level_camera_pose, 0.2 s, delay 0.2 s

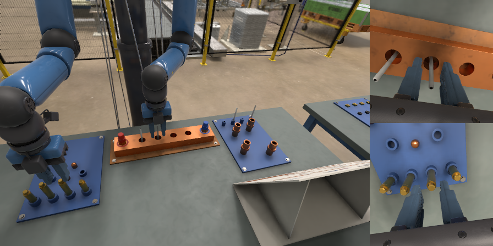R -311 435 273, 0 100 0, 96 0 26, 28. L -76 480 498, 0 100 0, 96 0 26, 30. Base. Camera 539, 3 65 76, 100 -5 0
R422609318500600500596500526028 L481620375500600500596500526030 B500500500

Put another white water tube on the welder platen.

L481612381
